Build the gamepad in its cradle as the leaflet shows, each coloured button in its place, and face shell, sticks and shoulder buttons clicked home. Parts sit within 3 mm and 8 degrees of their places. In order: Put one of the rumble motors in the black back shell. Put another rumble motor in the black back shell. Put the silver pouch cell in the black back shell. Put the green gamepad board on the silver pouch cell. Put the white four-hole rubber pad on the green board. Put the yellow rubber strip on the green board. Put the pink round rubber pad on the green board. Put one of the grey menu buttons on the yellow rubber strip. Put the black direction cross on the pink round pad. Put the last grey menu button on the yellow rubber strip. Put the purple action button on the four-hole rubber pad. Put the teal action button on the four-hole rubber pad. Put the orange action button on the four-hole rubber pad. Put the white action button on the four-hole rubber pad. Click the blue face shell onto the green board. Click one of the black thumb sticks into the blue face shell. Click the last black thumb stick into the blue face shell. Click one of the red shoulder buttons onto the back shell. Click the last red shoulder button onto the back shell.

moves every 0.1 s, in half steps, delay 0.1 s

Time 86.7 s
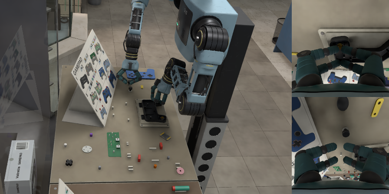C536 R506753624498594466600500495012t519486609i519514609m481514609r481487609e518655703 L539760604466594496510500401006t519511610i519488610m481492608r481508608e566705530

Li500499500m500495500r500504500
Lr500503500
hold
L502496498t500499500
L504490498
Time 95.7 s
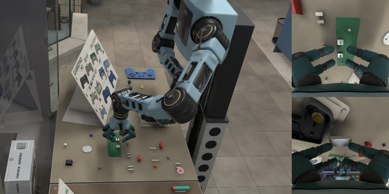C536 R538754560458587474552499415031t519477609i519524610m481513604r481487604e545704648 L499761530500600500401500489023t519520610i519480610m481480610r481520610e543670480

R453502611502552502500e504496571
R458500606502550502500
R463500596502544502500
R471500577500536502500
R482502556500526500500
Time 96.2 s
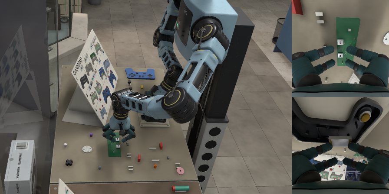C536 R529754581451587489521500402031t519477609i519523610m481513605r481486605e546703662 L499761530500600500401500489023t519520610i519480610m481480610r481520610e543670480

R490506535500516500500
R494512519t500505498i500492496m500503502r500497502
R497516510502504502500t500504499i500494497m500505503r500495502
R500514504
R502510500t500504498
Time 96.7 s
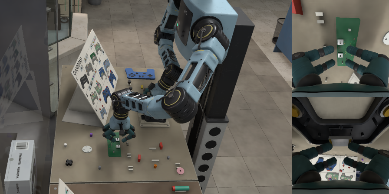C536 R526756587450586494512500401031t519477610i519523610m481517607r481482607e547702667 L499761530500600500401500489023t519520610i519480610m481480610r481520610e543670480

Ri500493496m500501500r500499500
hold
Rm500499499r500501500
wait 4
R504504502
R506508501
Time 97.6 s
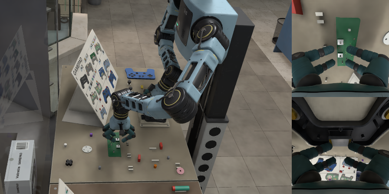C536 R527757587450586494512500401031t519476610i519523609m481517607r481482607e547702666 L499761530500600500401500489023t519520610i519480610m481480610r481520610e543670480

R506510501
R504510500
R504508500
R502508500
R502506500
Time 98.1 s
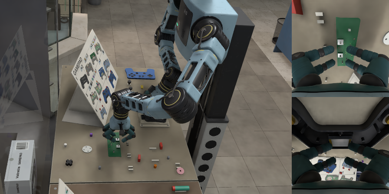C536 R527759587450586494512500401031t519476610i519523609m481517607r481482607e548702666 L499761530500600500401500489023t519520610i519480610m481480610r481520610e543670480

R502506502
R502506502
hold
R502504502
hold
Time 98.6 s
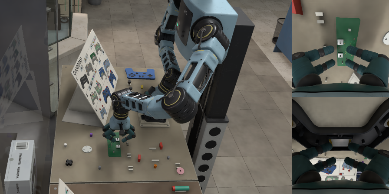C536 R527760587450586494512500401031t519476610i519523609m481517607r481482607e548703666 L499761530500600500401500489023t519520610i519480610m481480610r481520610e543670480

hold
hold
hold
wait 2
R502494502
R502490502
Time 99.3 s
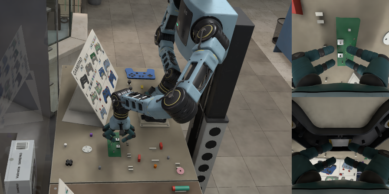C536 R527760587450586494512500401031t519476610i519523609m481517607r481482607e548703666 L499761530500600500401500489023t519520610i519480610m481480610r481520610e543670480

R502488502
R502490500
hold
hold
hold
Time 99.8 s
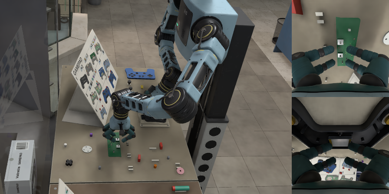C536 R527759587450586494512500401031t519476610i519523609m481517607r481482607e548702666 L499761530500600500401500489023t519520610i519480610m481480610r481520610e543670480

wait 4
R502500502
R500502502
hold
R502504502
R502504502
R502504502
R502504502
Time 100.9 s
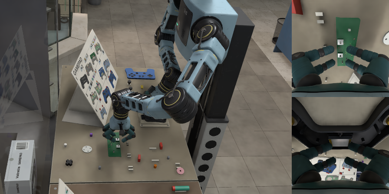C536 R527759587450586494512500401031t519476610i519523609m481517607r481482607e548702666 L499761530500600500401500489023t519520610i519480610m481480610r481520610e543670480

R502506502
hold
hold
hold
hold
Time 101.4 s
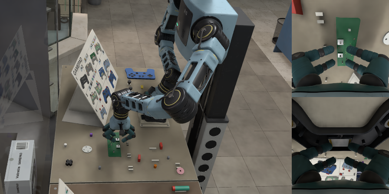C536 R527760587450586494512500401031t519476610i519523609m481517607r481482607e548702666 L499761530500600500401500489023t519520610i519480610m481480610r481520610e543670480

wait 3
R502494502
R502490502
R502488502
R502490500
hold
R502496500
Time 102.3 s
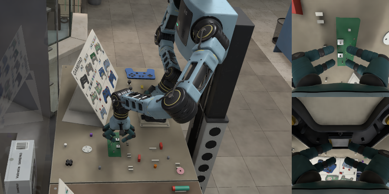C536 R527759587450586494512500401031t519476610i519523609m481517607r481482607e548702666 L499761530500600500401500489023t519520610i519480610m481480610r481520610e543670480

hold
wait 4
R502502502
hold
R502504502
R502504502
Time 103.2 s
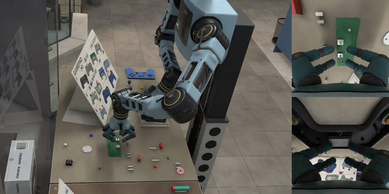C536 R527759587450586494512500401031t519476610i519523609m481517607r481482607e548702666 L499761530500600500401500489023t519520610i519480610m481480610r481520610e543670480

R502506502
hold
R500506502
hold
hold
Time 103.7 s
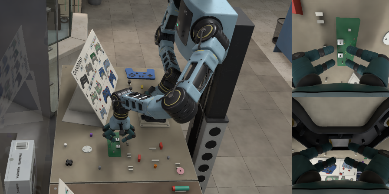C536 R527760587450586494512500401031t519476610i519523609m481517607r481482607e548702666 L499761530500600500401500489023t519520610i519480610m481480610r481520610e543670480

R502502502
hold
hold
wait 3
R500500502
R498500504
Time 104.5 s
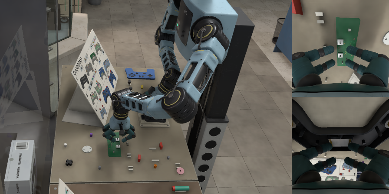C536 R527760587450586494512500401031t519476610i519523609m481517607r481482607e548702666 L499761530500600500401500489023t519520610i519480610m481480610r481520610e543670480

hold
R498502502t500505498
Ri500491495m500499499r500501499
Rt500506497i500490495m500498499r500502499
Ri500489494m500497498r500503498
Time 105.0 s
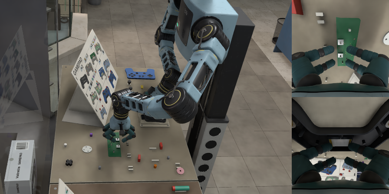C536 R527761587450586494512500401031t519477609i519524609m481517606r481482607e548702666 L499761530500600500401500489023t519520610i519480610m481480610r481520610e543670480

Rt500507496i500488493m500496498r500504498
Rt500508496i500487493
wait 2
R498502504i500488493
R498504504t500506497i500491495
Rt500502499i500497499
Rt500499500i500501500m500501500r500499500
Rt500497501i500502501m500503500r500496500
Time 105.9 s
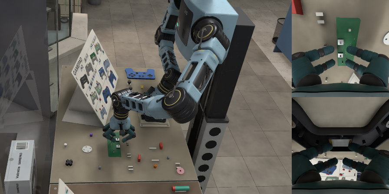C536 R527761587450586494512500401031t519477609i519524609m481513604r481486605e548702666 L499760530500600500401500489023t519520610i519480610m481480610r481520610e543670480

Rt500496502i500503502m500506500r500494500
Rt500496503i500504503m500510504r500491504
Ri500504504m500510505r500492505
Rt500499501i500504504m500508505r500493505
Rt500501499i500504504
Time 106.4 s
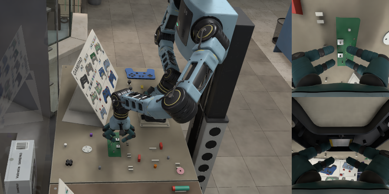C536 R526761587450586494512500401037t519472612i519526610m481523609r481477609e548702666 L499761530500600500401500489023t519520610i519480610m481480610r481520610e543670480

R500498502
R500494502
R500486502i500504503
R502478502500500500500i500503502
R501478508500496500500i500499498
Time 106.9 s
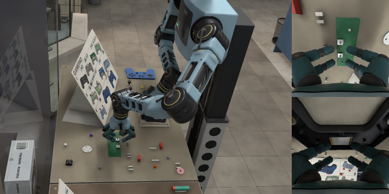C536 R526759587450586494512500401040t519474611i519529614m481525610r481475610e548702667 L498761530500600500401500489023t519520610i519480610m481480610r481520610e543670480

R500484514500488498500i500497497
R497492526500478498500
R496496536500470496500t500504498i500497497m500496499r500504499e470474555
R495500546502462496500t500509498i500490498r500508499
R494500550502458496500r500508499
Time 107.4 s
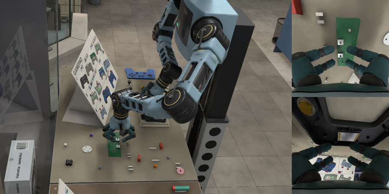C536 R526757591453587488525500403034t519476610i519526610m481524610r481476610e545700672 L499760530500600500401500489023t519520610i519480610m481480610r481520610e543670480

R494500554502454496500t500505500i500497499m500495500
R496500554503454494500t500501500i500499499m500499500r500501499
R496500554503452494500t500502499i500496498m500496498r500504498
R498500554503452494500t500501500i500497500m500497500r500501500
R498500554503454494500t500502499i500497498m500496498r500504498
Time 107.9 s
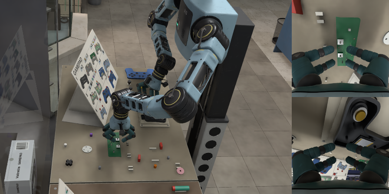C536 R525757602462589476555501416019t519483609i519518609m481519608r481483608e538691687 L499761530500600500401500489023t519520610i519480610m481480610r481520610e543670480

R498500554502454496500t500500501i500500501m500498501r500499501
R498500554504454496500
R498500554504452496500m500500501
R500500554504452496500
R500500554504452496500
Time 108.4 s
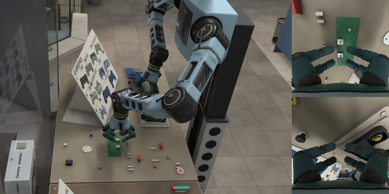C536 R524757613476591467582501442018t519483609i519517609m481517609r481483609e534675701 L499760530500600500401500489023t519520610i519480610m481480610r481520610e543670480

R500502556504452496500
R500502556506452497500
R502500557506452497500
R502500557506454499500
R499500558506454499500
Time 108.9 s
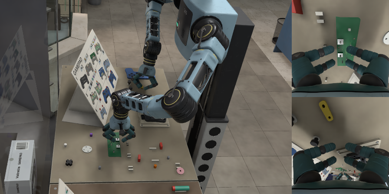C536 R525758625489593464596501473018t519483609i519517609m481517609r481483609e533664708 L499760530500600500401500489023t519520610i519480610m481480610r481520610e543670480

R500500556504456498500
R501500548504460498500
R501502540504466498500
R501506528502476500500
R502508516502486500500
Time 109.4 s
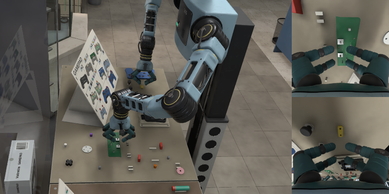C536 R525758635499594465600500500018t519483609i519517609m481517609r481483609e533656711 L499760531500600500401500489023t519520610i519480610m481480610r481520610e543670480

R501508508
R502508502
hold
hold
R502500500
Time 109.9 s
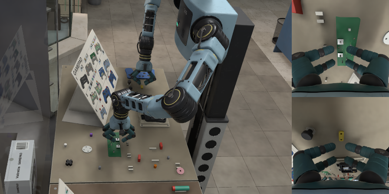C536 R525760636500594466600500502018t519483609i519517609m481517609r481483609e533657711 L499760531500600500401500489023t519520610i519480610m481480610r481520610e543670480

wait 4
R502500498
hold
hold
hold
L502506498
L502514498
L502522498
L502524498
L502522498
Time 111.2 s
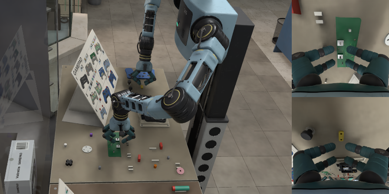C536 R525760636500594466600500502018t519483609i519517609m481517609r481483609e533657711 L499762530500600500401500489023t519520610i519480610m481480610r481520610e543671481

L502520498
L502514500
L502510500
hold
hold
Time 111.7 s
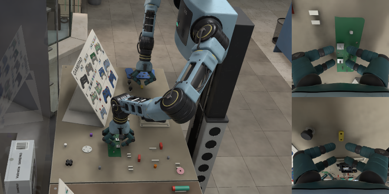C536 R525760636500594466600500502018t519483609i519517609m481517609r481483609e533657711 L499766530500600500401500489023t519520610i519480610m481480610r481520610e543672482

hold
Lt500494500i500506500m500505500r500495500
hold
Lt500494500m500505500r500495500
Lt500494500i500506500m500505500r500495500
Lt500494500i500505500m500505500r500495500
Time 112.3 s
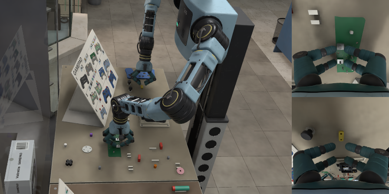C536 R525760636500594466600500502018t519483609i519517609m481517609r481483609e533657711 L499767530500600500401500489013t519514610i519485610m481485609r481515609e543672482

Lt500494500i500505500m500505500r500495500
Lt500500499i500500499m500505499r500495499
Lm500500499r500495499
Lt500499499i500501499m500501499r500499500
L502502498t500496498i500505497m500505497r500496497
Lt500494497i500509495m500509495r500493495
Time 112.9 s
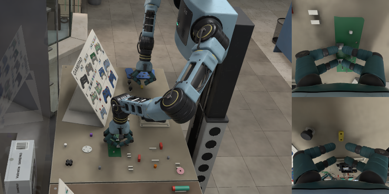C536 R525760636500594466600500502018t519483609i519517609m481517609r481483609e533657711 L498766530500600500401500489005t519510609i519488609m481489609r481510609e543672482

Lt500493495i500511493m500511493r500490493
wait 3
L502498498
L502494498
L502486500
L504472502e497484492
L507460509
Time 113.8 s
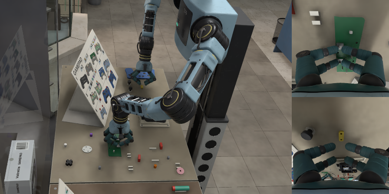C536 R525760636500594466600500502018t519483609i519517609m481517609r481483609e533657711 L499764530500600500401500489005t519510609i519489610m481489610r481510609e543671481

L519456524
L531460544
L551472568
L566484590
L578492608
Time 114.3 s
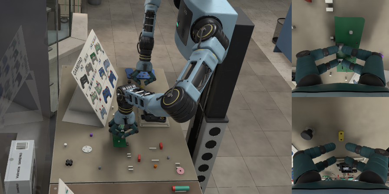C536 R525760636500594466600500502018t519483609i519517609m481517609r481483609e533657711 L504758538500600499401500489005t519509609i519489610m481489610r481510609e543670480

L581496618
L585498620
L585498620
L587498621
L585496618
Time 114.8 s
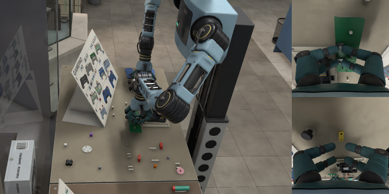C536 R525760636500594466600500502018t519483609i519517609m481517609r481483609e533657711 L522757565500600499401500489004t519509609i519489610m481489610r481509609e539682493

L582496614
L577498605
L564498588
L549498566
L532498540
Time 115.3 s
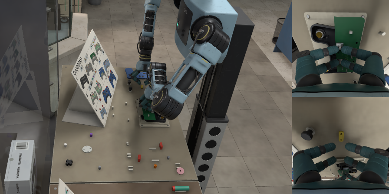C536 R525760636500594466600500502018t519483609i519517609m481517609r481483609e533657711 L536757584500600499401500489004t519509609i519489610m481489610r481509609e539691507

L516502520t500493496i500511491m500511491r500491493
L509508507
L504512500
L502512500
L502510500
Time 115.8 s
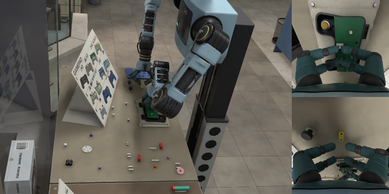C536 R525760636500594466600500502018t519483609i519517609m481517609r481483609e533657711 L539758588500600499401500489005t519509609i519489610m481489610r481510610e539693512

hold
hold
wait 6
L502500496
L503500494
hold
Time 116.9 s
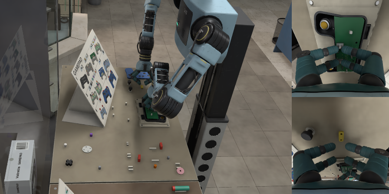C536 R525760636500594466600500502018t519483609i519517609m481517609r481483609e533657711 L539759588500600500401500489005t519509610i519489610m481489610r481510610e539693513

hold
hold
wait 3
L498500500
L496500502
L496502502500502500500
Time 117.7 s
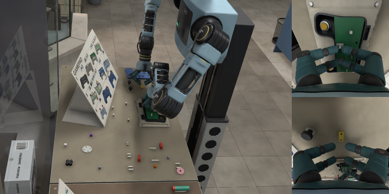C536 R525760636500594466600500502018t519483609i519517609m481517609r481483609e533657711 L538759588500600500401500489005t519509610i519489610m481489610r481510610e539693512

L498504502
L500506500
L502506500
hold
L502502498
